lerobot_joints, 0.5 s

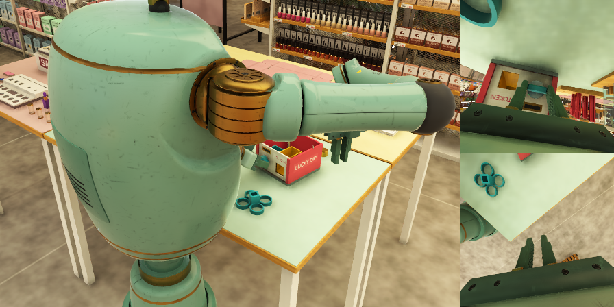R joints 90 32 -101 102 -124 93 -35, 442 -127 223, 0 0 -100, 98 -20 0, 16. L joints 41 39 -94 101 136 80 -99, 449 182 51, 81 5 -58, -6 100 0, 37. Torso joints 419. Base. Camera -359 -756 831, 51 69 -52, 80 -59 0
{"right_j1.pos": 89.7, "right_j2.pos": 32.1, "right_j3.pos": -100.9, "right_j4.pos": 102.0, "right_j5.pos": -124.3, "right_j6.pos": 93.2, "right_j7.pos": -35.4, "right_grip.pos": 15, "left_j1.pos": 40.7, "left_j2.pos": 38.8, "left_j3.pos": -93.7, "left_j4.pos": 101.5, "left_j5.pos": 135.9, "left_j6.pos": 80.3, "left_j7.pos": -98.8, "left_grip.pos": 34, "t1.pos": 418.9, "forward.pos": 0.0, "left.pos": 0.0, "turn_left.pos": 0.0}

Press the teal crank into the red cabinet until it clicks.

{"right_j1.pos": 89.6, "right_j2.pos": 31.9, "right_j3.pos": -100.9, "right_j4.pos": 101.6, "right_j5.pos": -124.2, "right_j6.pos": 93.2, "right_j7.pos": -35.6, "right_grip.pos": 15, "left_j1.pos": 41.3, "left_j2.pos": 38.3, "left_j3.pos": -93.2, "left_j4.pos": 100.0, "left_j5.pos": 137.3, "left_j6.pos": 78.8, "left_j7.pos": -98.6, "left_grip.pos": 0, "t1.pos": 418.8, "forward.pos": -0.1, "left.pos": -0.1, "turn_left.pos": 0.0}
